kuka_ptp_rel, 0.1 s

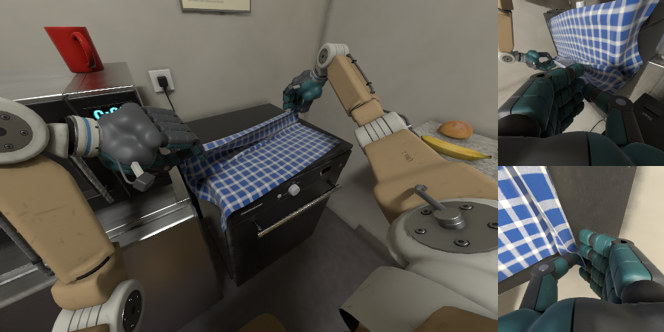R joints 53 65 59 54 -82 -11, 708 -659 95, 58 -10 -81, 81 -2 59, 0, tips 0 -12 180, 43 7 184, 14 7 184, -14 7 184, -43 7 184. L joints 52 -10 122 42 -112 -32, 509 -108 158, 30 -80 -52, 11 57 -81, 0, tips 0 16 180, 43 -4 183, 14 -4 183, -14 -4 183, -43 -4 183. Torso joints 332. Head -31 39. Camera 129 -50 389, 66 -40 -64, -52 -85 0

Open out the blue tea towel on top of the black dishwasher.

R: PTP_REL {A1 -1.84, A2 0.67, A3 1.45, A4 1.20, A5 -0.66, A6 0.79}
L: PTP_REL {A1 -1.89, A2 0.12, A3 0.31, A4 2.22, A5 -0.16, A6 -0.79}
L: GRIP(0.2)
